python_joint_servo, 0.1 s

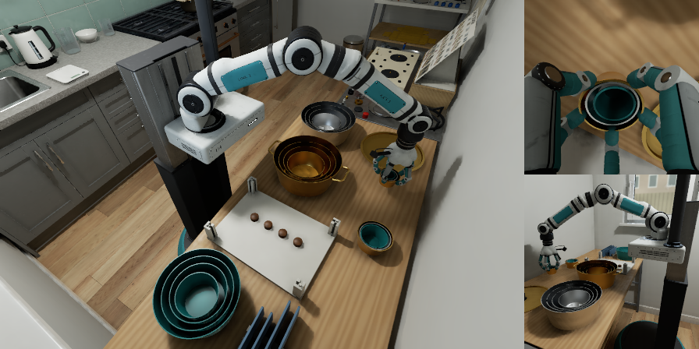R joints -29 59 64 0 57 -52, 659 332 93, 0 0 -100, 16 99 0, 63, tips 0 -40 146, 38 -12 146, 23 32 146, -23 32 147, -38 -12 146. Torso joints 763. Base. Camera 706 -472 835, -43 52 -74, 79 61 -3
arm.servo_j([-0.503, 1.036, 1.119, 0.006, 0.987, -0.911])
arm.gripper.move(0.063)
arm.move_thumb(0.000, -0.040, 0.146)
arm.move_index(0.038, -0.012, 0.146)
arm.move_middle(0.023, 0.032, 0.146)
arm.move_ring(-0.023, 0.032, 0.147)
arm.move_little(-0.038, -0.012, 0.146)
torso.move(0.763)
base.move(0.000, 0.000, 0.000)

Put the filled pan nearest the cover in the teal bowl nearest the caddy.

arm.servo_j([-0.478, 0.982, 1.157, 0.006, 1.001, -0.936])
arm.gripper.move(0.049)
arm.move_thumb(0.000, -0.009, 0.131)
arm.move_index(-0.006, 0.002, 0.120)
arm.move_middle(-0.005, -0.004, 0.119)
arm.move_ring(0.004, -0.007, 0.119)
arm.move_little(0.007, 0.002, 0.118)
